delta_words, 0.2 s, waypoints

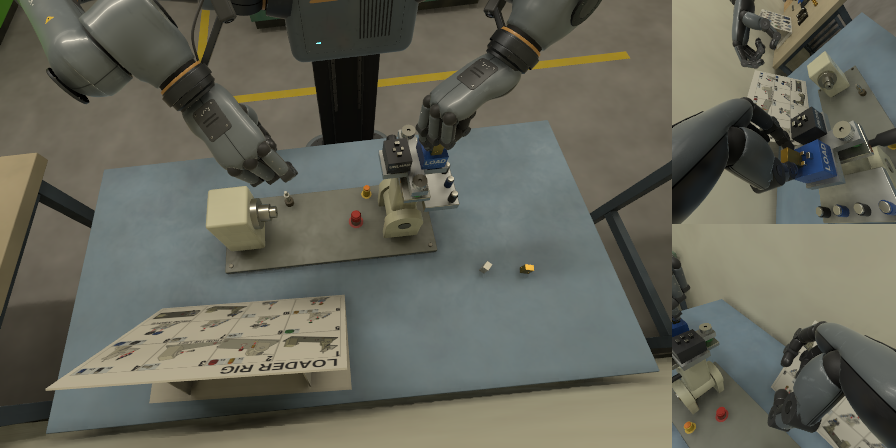R -105 405 278, 34 93 16, 43 0 -90, 17, tips 17 23 107, 26 69 109, 6 44 75, -13 40 66. L 141 435 323, -2 98 -22, 90 11 41, 3, tips 16 -33 123, 25 -60 124, 6 -45 63, -14 -43 57. Base. Camera 752, -5 92 40, 100 5 0

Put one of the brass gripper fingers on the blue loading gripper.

R right 0 tipaway 0 open 1t500500500i500500500m500500499r500500500 L up 2 tipaway 0 close 3t501496499i500505499m500500500r500500500 B500500500
